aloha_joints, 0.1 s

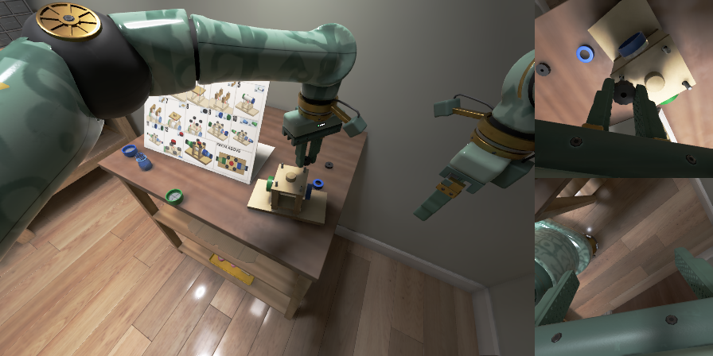R joints 127 67 -102 121 137 -111 51, 453 -298 924, 1 1 -100, 63 -78 0, 108. L joints 123 -7 -109 62 144 -96 121, 564 -67 904, 1 0 -100, -48 88 0, 22. Torso joints 190. Base. Head 3 48. Camera 215 4 1220, 67 3 -74, 5 -100 0
[2.143, -0.116, -1.900, 1.085, 2.510, -1.679, 2.120, 0.20, 2.222, 1.163, -1.783, 2.117, 2.398, -1.941, 0.897, 0.98, 0.190, 0.000, 0.000, 0.000, 0.052, 0.833]

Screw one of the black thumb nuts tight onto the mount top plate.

[2.139, -0.111, -1.898, 1.096, 2.494, -1.671, 2.119, 0.00, 2.225, 1.164, -1.783, 2.119, 2.400, -1.943, 0.898, 0.98, 0.189, 0.000, 0.000, 0.000, 0.052, 0.833]
